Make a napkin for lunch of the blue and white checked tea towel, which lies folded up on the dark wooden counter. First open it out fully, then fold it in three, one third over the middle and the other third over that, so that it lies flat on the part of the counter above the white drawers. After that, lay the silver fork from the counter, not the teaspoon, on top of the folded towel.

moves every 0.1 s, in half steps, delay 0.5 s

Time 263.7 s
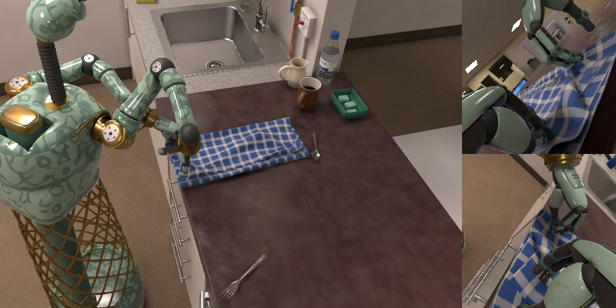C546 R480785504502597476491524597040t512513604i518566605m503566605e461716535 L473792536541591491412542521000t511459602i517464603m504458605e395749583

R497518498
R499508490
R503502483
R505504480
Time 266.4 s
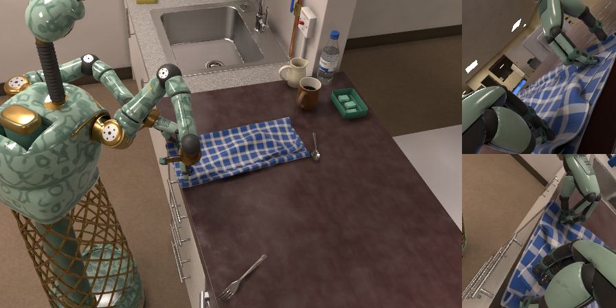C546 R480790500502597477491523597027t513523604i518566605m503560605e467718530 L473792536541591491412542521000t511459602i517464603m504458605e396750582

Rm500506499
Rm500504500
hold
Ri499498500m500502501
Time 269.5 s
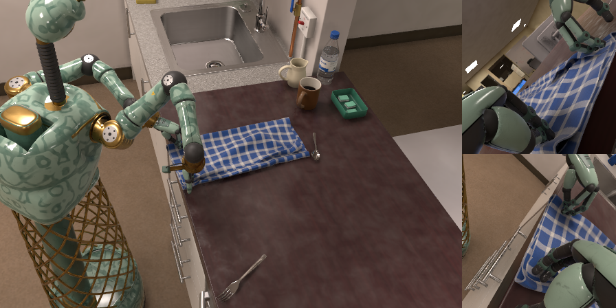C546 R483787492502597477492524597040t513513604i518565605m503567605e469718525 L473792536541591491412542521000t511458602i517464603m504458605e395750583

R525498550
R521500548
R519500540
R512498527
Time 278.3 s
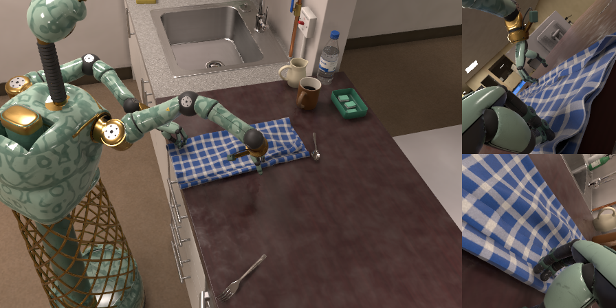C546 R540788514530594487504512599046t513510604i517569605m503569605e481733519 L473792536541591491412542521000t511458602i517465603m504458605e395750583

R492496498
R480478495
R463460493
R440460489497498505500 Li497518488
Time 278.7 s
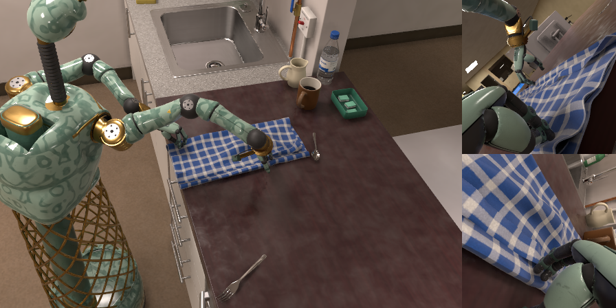C546 R544788516535593488505511599046t513510604i517569605m503569605e481734518 L473792536541591491412542521000t511458602i517465603m504458605e395750583

R421470486493494512500
R410484481490492517500
R404496479490492522500
R404500479489490524500
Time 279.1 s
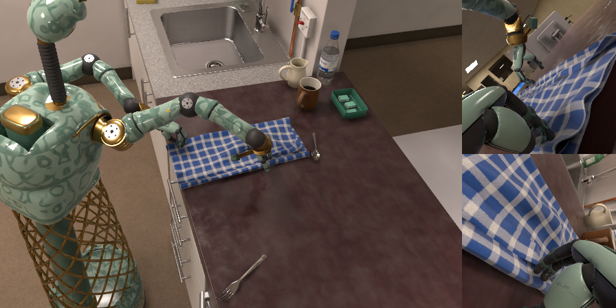C546 R542785515536593488505510599046t513510604i517569605m503569605e479729520 L473792536541591491412542521000t511458602i517465603m504458605e395749583

R404500479488490525500e479484518
R402500479489490524500
R402500479489490524500
R403504480490492522500
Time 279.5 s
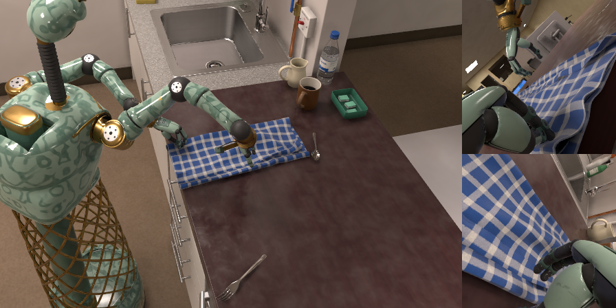C546 R525779512528595485500515599046t513510604i517569605m503569605e472722527 L473792536541591491412542521000t511458602i517465603m504458605e395750583

R405510481491494516500
R409516483494496510500
R415520484
R438524488
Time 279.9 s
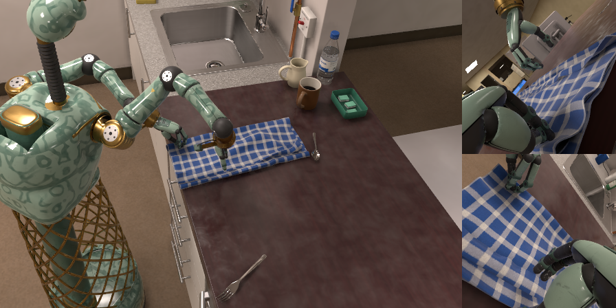C546 R503779507513597479490522597046t513510604i517569605m503569605e466718531 L473792536541591491412542521000t511458602i517465603m504458605e395749583

R462526490
R481526489
R493526487
R498518483
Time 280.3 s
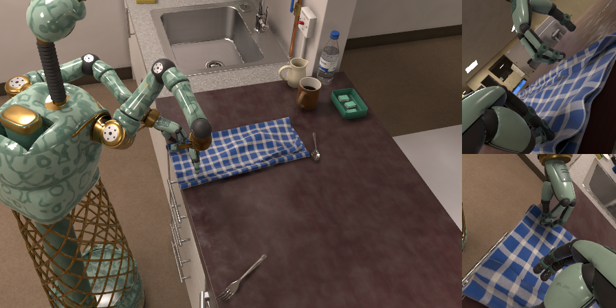C546 R483782504505597475484526595046t513510604i517569605m503569605e460715535 L473792536541591491412542521000t511458602i517465603m504458605e395749583

R500508479
R504502477
R505500475
R506498476
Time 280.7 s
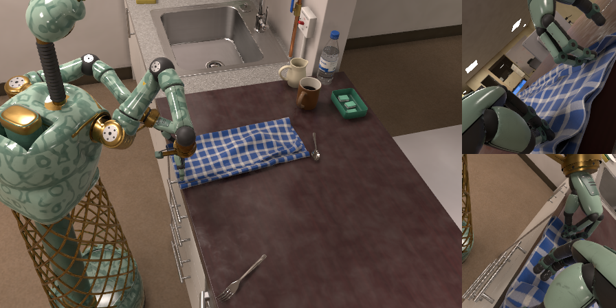C546 R476788501505597475484526595046t513510604i517569605m503569605e462716534 L473792536541591491412542521000t511458602i517465603m504458605e395749583

R508496477
R514494483
R520492488
R524494498
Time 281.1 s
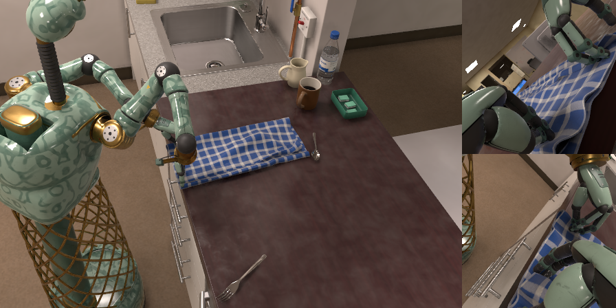C546 R477790497504597475484526595046t513510604i517569605m503569605e466717529 L473792536541591491412542521000t511458602i517465603m504458605e395749583

R528498504
R527500508
R525500509
R513500505
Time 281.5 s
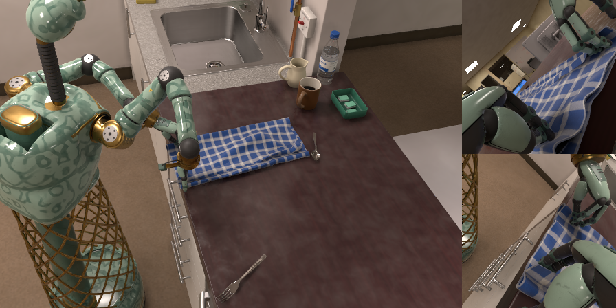C546 R481789493504597475484526595046t513510604i517569605m503569605e468717526 L473792536541591491412542521000t511458602i517465603m504458605e395750583

hold
hold
hold
R498500499
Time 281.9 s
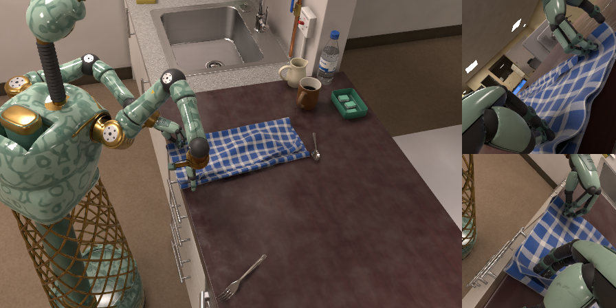C546 R487788494504597474483526595046t513510604i517569605m503569605e470719526 L473792536541591491412542521000t511458602i517465603m504458605e395749583

R497500498503500499500t500504500i500498500m501499500
R494500499504498500500t501514499i500492499m501496499
R491498500506498501500t500505500i500495500m500495500
R492498502506500501500
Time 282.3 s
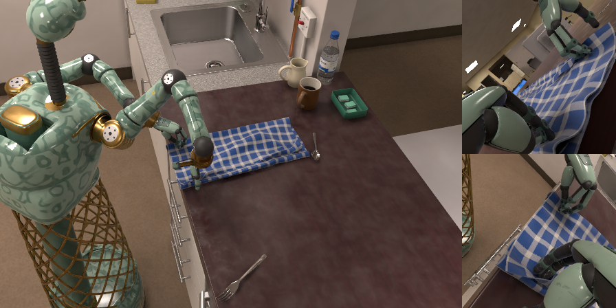C546 R489788494504597474484526595046t513510604i517569605m503569605e470719526 L473792536541591491412542521000t511458602i517465603m504458605e395749583

R492500502506500501500t500500501i500497501m500496501
R490500501506498501500m500496500
R491500500506498501500t500509499i500494499m500498500
R491500500506498501500t500502500i500496500m500497500
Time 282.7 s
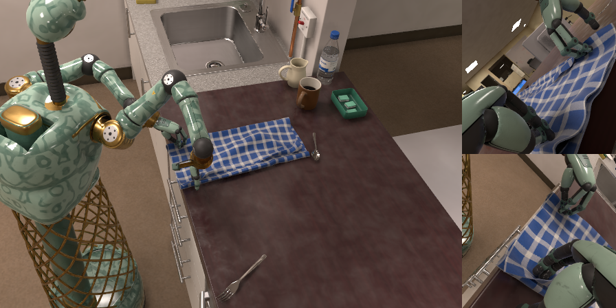C546 R488788494504597477483523596033t513518604i517563605m504566605e470719525 L473792536541591491412542521000t511458602i517465603m504458605e395749583

R492500502506500501500t500504500i500494500m500495500
R495500504506500501500t500502500
R495500504506498501500t500503500i500494500m500495500
R495500504504498500500t500504500m500495500
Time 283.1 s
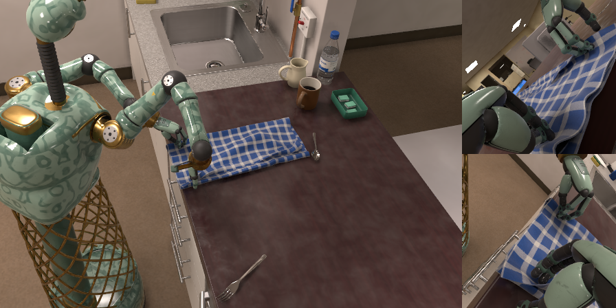C546 R487788495503598482482518597029t513519604i517560606m503561605e470718523 L473792536541591491412542521000t511458602i517465603m504458605e395749583

R495502504504500500500i500495500m500495500
R497502505506500501500t500503500m500495500
R497500505506498501500t500504500i500494500m500495500
R495500504506498501500t500504500i500494500m500495500
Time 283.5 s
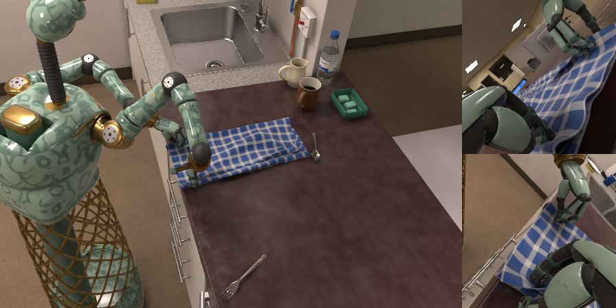C546 R486788496502599487481513597019t513523604i517554606m503556605e471718522 L473792536541591491412542521000t511458602i517465603m504458605e395749583

Rt500504500i500493500m500495500
R497500501503500499500t500504500i500493499m500495500
Rt499504500i500494498m500495500
Rt499504500i500495498m500495500
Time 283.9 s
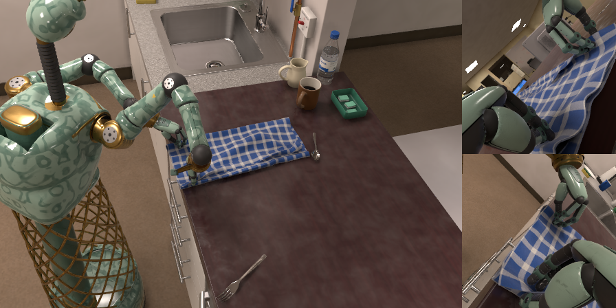C546 R486789497502600491480509598010t513527604i517549606m503550605e471718521 L473792536541591491412542521000t511458602i517465603m504458605e395749583

Rt500506500m500494500
Rt500504499
Rt503520492i499489495m501494496
Rt505534483i497480489m501490493
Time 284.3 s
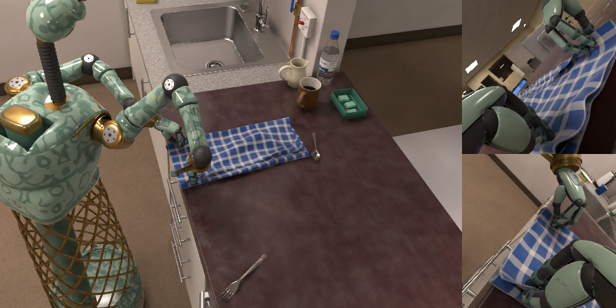C546 R486789498502600494480507598001t513530605i517542606m503545606e471718520 L473792536541591491412542521000t511458602i517465603m504458605e395749583

Rt507541475i496476484m501488491
Rt507540476
Ri496478485
Rt507537477
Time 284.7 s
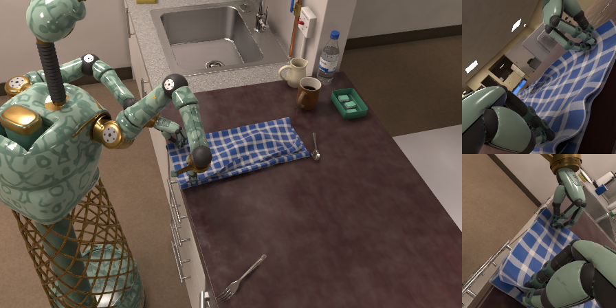C546 R486789498502600493480507598000t512530605i517539604m504540606e471718520 L473792536541591491412542521000t511458602i517465603m504458605e395749583

hold
R497496498502500501500
R497486496508500502500
R497478496512500502500
R497476496514500503500
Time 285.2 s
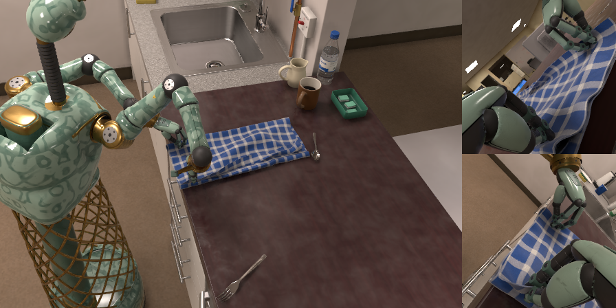C546 R486789498502600493480507598000t511533604i518537604m504540605e471718520 L473792536541591491412542521000t511458602i517465603m504458605e395749583

R498476499514500503500
R496476503514500503500
R494476503512500502500
R494476503512500502500
R494480503511500501500
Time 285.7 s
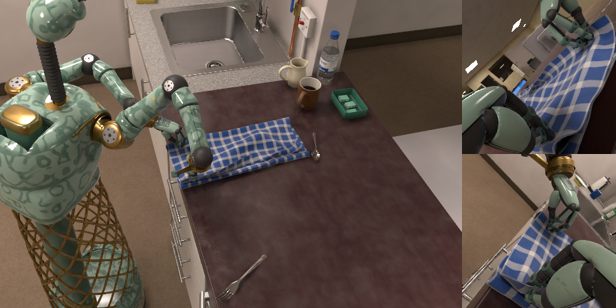C546 R486785498500600500479500598000t511533604i518537604m504540605e471717516 L473792536541591491412542521000t511458602i517465603m504458605e395749583

hold
hold
hold
hold
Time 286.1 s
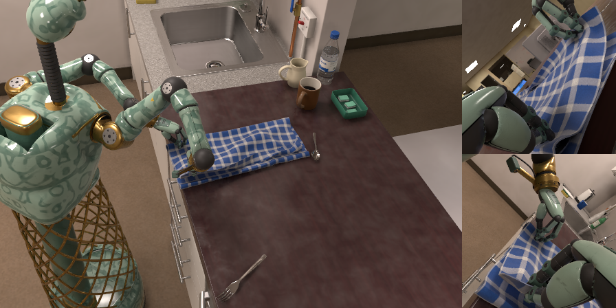C546 R486780499498599510479490597000t511533604i518537604m504540605e470715513 L473792536541591491412542521000t511458602i517465603m504458605e395749583

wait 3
R498514492506500501500
R501530487510500503500
R501538487510500503500m501488493
R500538488506500501500i496479486
R499534490
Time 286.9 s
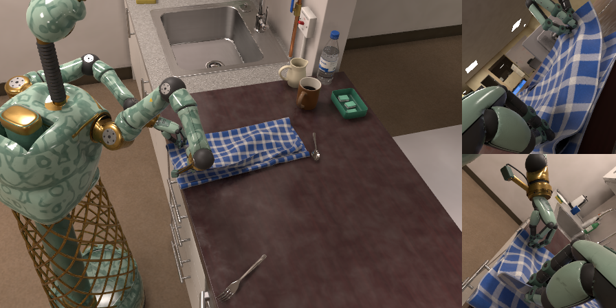C546 R485778499497599514479486597000t511533604i518536603m504540605e470715513 L473792536541591491412542521000t511458602i517465603m504458605e395749583

R497530494t507536479
R497518496t505527486i498488492m501494495
Rt503507496i500504499m500505499
Rt502492500i501512501m499513500
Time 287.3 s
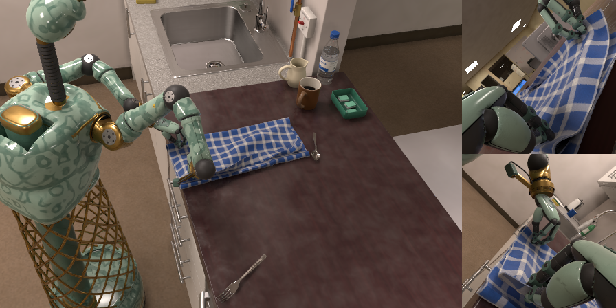C546 R486785497495598520480479596000t511533604i518536603m504540605e474720506 L473792536541591491412542521000t511458602i517465603m504458605e395749583

Rt501489501i500516502m498513501
Rt502488501i499516501m499511501
Rt501494501i499509501m500504501
R496500500t500498500i500503500
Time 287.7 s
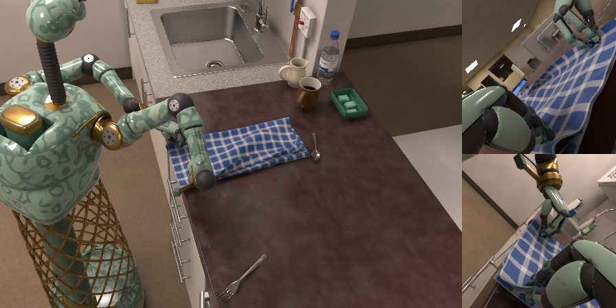C546 R486790496495598520480479596000t511533604i518537604m505542605e476722504 L473792536541591491412542521000t511458602i517465603m504458605e395749583

Rt500501500i500499500
R498498495495500497500
R502496488489500496500
R503496486486500497500
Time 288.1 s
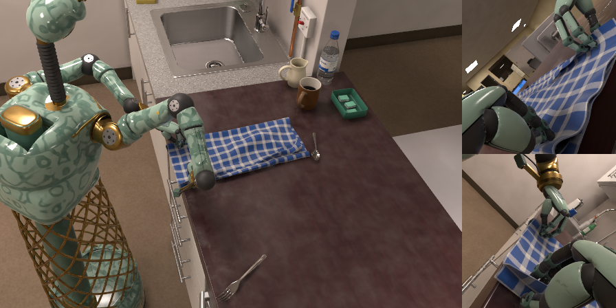C546 R486790496495598520480479596018t513524604i518555605m503555605e476722504 L473792536541591491412542521000t511458602i517465603m504458605e395749583

R502496488486500497500t500496500i500504500m500504500
R503488490488500498500t500487500i500512500m500512500
R508474493488500498500t500487500i500513500m500513500
R518456501486502497500t500490500
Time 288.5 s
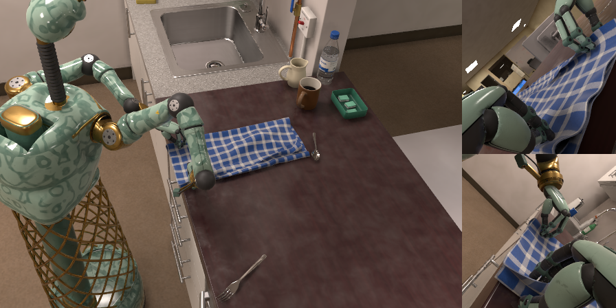C546 R486790495496598517480482596019t513524604i517555605m503555606e476721505 L473792536541591491412542521000t511458602i517465603m504458605e395749583

R532444513486502497500
R551456531486502497500
R566474546486502497500e496500523
R573480554486504497500e499502513
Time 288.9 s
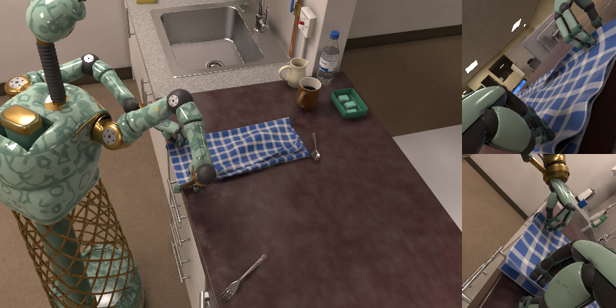C546 R488788492498600507479493598032t513517605i517562605m503562606e475720509 L473792536541591491412542521000t511458602i517465603m504458605e395749583

R574482555487504495500e508514514
R572490559490504490500e514522517
R570500560494506485500
R567504560496506482500
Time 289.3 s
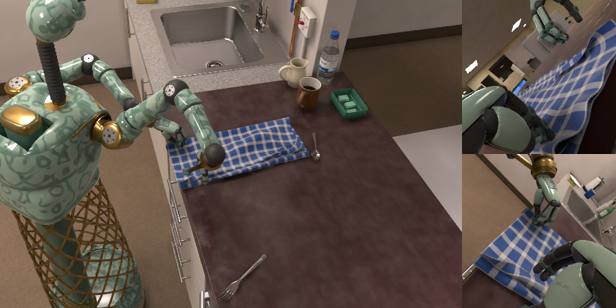C546 R498778496500600495480505598045t513510605i517568605m503569606e472718516 L473792536541591491412542521000t511458602i517465603m504458605e395750583

R562506557496504482500
R551506549499504486500
R537504537500504488500
R519502520
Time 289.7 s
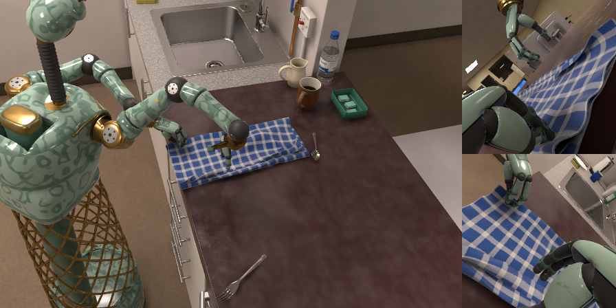C546 R515775509504599485484516597046t513510605i517569605m503569606e474721520 L473792536541591491412542521000t511458602i517465603m504458605e395749583

hold
hold
hold
R496500500
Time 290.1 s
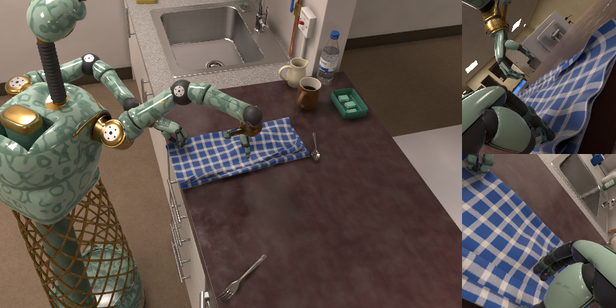C546 R529776521514597481489520597046t513510605i517569605m503569606e477726523 L473792536541591491412542521000t511458602i517465603m504458605e395749583

hold
R503500504503500495500t500506500i500495500m500494500
R514502508504502489500
R526502515508504482500t500506500i500495500m500494500
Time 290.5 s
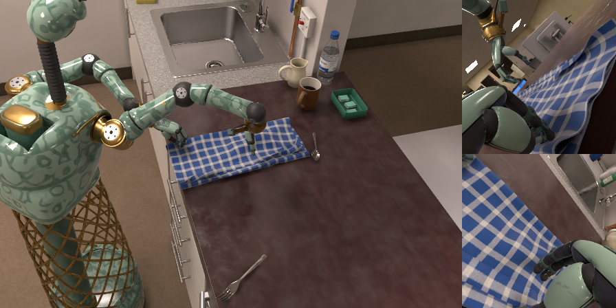C546 R531776522516597481490520597046t513510605i517569605m503569606e477727523 L473792536541591491412542521000t511458602i517465603m504458605e395749583

R534504521513506477500t500505500i500495500m500494500
R537504523514508476500t500504500i500495500
R539504524512506475500t500501500i500499500m500499500
R541506525513506473500t501510498i500494499m500496499
R543506526513506473500t500502500i500498500m500499500
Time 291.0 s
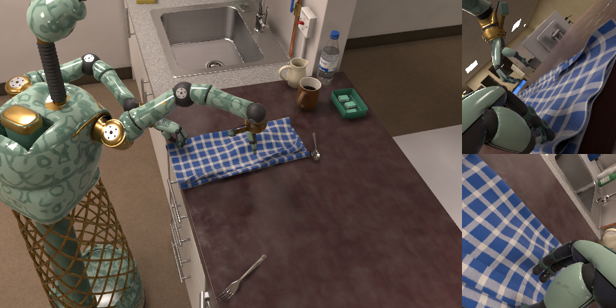C546 R534777524521596484492519598037t513515605i517565605m503564606e477727523 L473792536541591491412542521000t511458602i517465603m504458605e395749583

R544510527513506473500t500508498i500495499m500496499
R545514530515506474500t499497501i500501501m500501500
R545518530513504473500
R545520530513502473500t500496501
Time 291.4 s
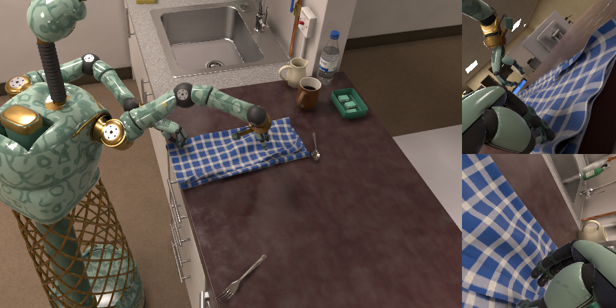C546 R544778530538592491499510600029t513518605i517560605m503560606e478729523 L473792536541591491412542521000t511458602i517465603m504458605e395749583

R540520527511502476500
R529516521508502482500
R515508513507502488500
R502502505504500493500
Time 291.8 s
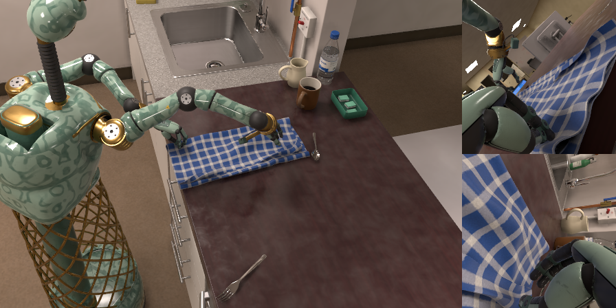C546 R556780536555583498505499600022t513523604i517557605m503557605e480734523 L473792536541591491412542521000t511458602i517465603m504458605e395749583

hold
hold
hold
hold
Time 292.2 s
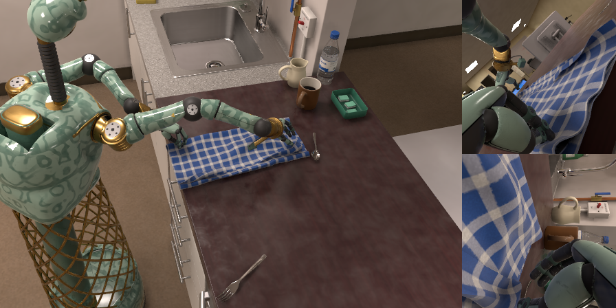C546 R565784542567574502506492599026t513520605i517559606m503559605e483741521 L473792536541591491412542521000t511458602i517465603m504458605e395749583

R491512500
R491526500
R491526500
R491518500
R491514500
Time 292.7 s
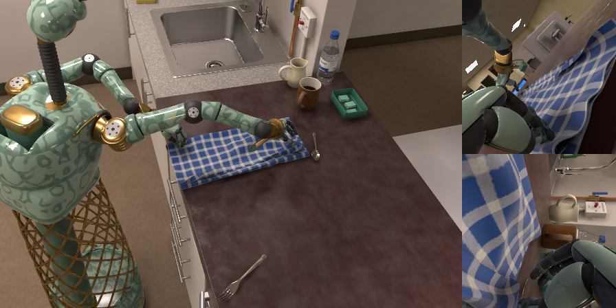C546 R566784542569573503506491599026t513520605i517559606m503559605e483741521 L473792536541591491412542521000t511458602i517465603m504458605e395749583

R491514500
R492508498
hold
hold
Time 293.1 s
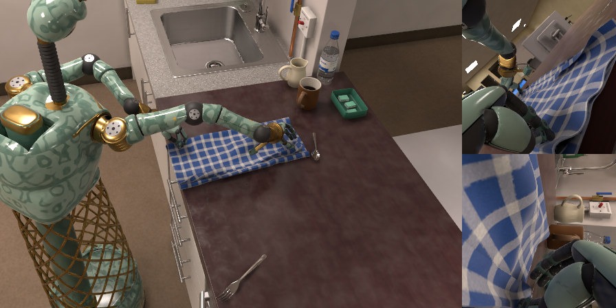C546 R566789543569573503506491599026t513520605i517559606m503559605e484744522 L473792536541591491412542521000t511458602i517465603m504458605e395749583

hold
hold
R489498499
R488498498
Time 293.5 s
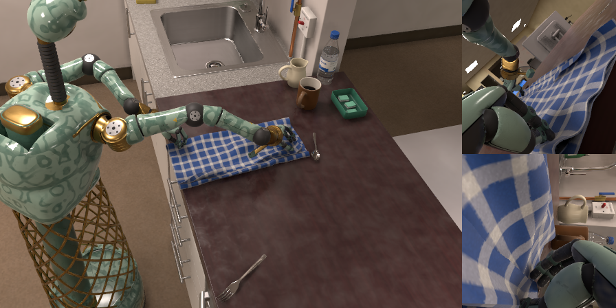C546 R566792543569573503506491599026t513520605i517559606m503559605e484745522 L473792536541591491412542521000t511458602i517465603m504458605e395749583

R488498498
hold
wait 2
Rt500502500i500498500m500499500
R493498496t500505499i500496499
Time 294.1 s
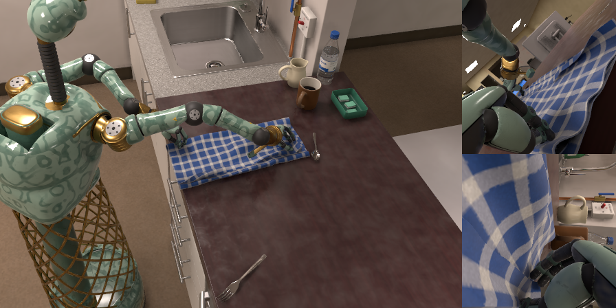C546 R565791542569573503506491599026t513520605i517559606m503559605e484743522 L473792536541591491412542521000t511458602i517465603m504458605e395749583

R494498494t501515496i500490497m500495498
R493500496t500504499i500497499m500499499
R492502498t501511497i500493498m500496499
Rt502516494i500489496m500494498
Rt503523489i499484493m500491497
R493498496t503523487i499483492m501490496
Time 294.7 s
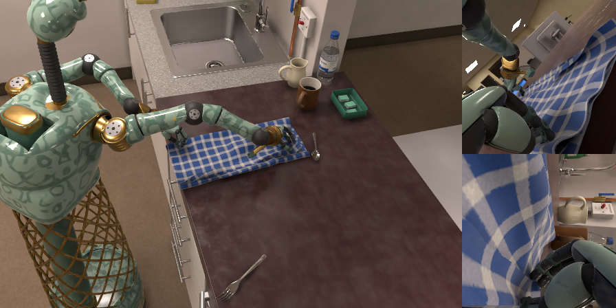C546 R565791542569573503506491599017t513526604i517554605m503557605e484743522 L473792536541591491412542521000t511458602i517465603m504458605e395749583

R492498493t504520489
R492498493t504520488i500482492m500494498
R492498493t504518489i499484492m500495499
R493498492t505517490
